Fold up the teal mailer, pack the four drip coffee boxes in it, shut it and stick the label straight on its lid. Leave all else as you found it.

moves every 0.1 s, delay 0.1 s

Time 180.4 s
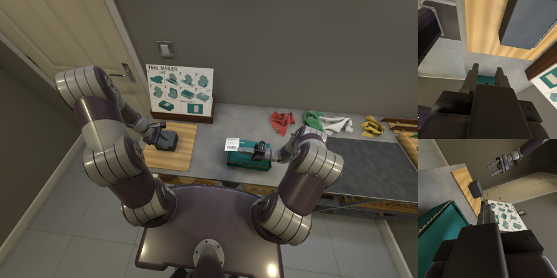C558 R536678340401500515502401514000e586612314 L441671345538592504509492599040e435557312 E506558

B501461500
B501467500
B500472500
B500477500
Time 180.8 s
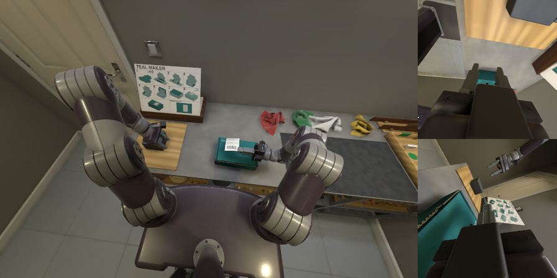C558 R536678340401500515502401514000e585612314 L441671345538592504509492599040e433557312 E506558

B500483500
B500489500
hold
hold
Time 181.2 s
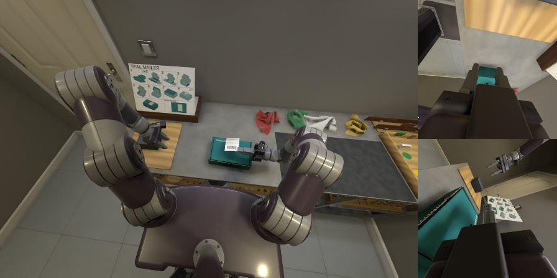C558 R536678340401500515502401514000e584612315 L441671345538592504509492599040e432557312 E506558

hold
hold
hold
hold
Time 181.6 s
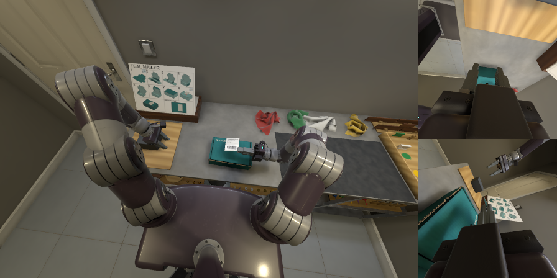C558 R536678340401500515502401514000e585612315 L441671345538592504509492599040e433557312 E506558

R502501499 L523501504500500499491
R503503499 L546503509499501499482
R504504499 L554503511499501499500
R504503499 L554503511500501498491
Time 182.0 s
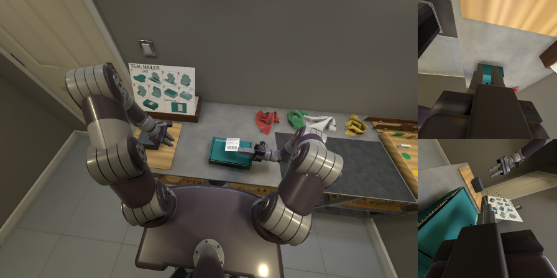C558 R537679340401500515502401514000e586613315 L454672348539592502510493599022e442558316 E506558

R504503498 L553503510500501498500
R504503498 L552503510500501498494
R503503498 L552503511500501498500
R503504498 L553504511500501497495
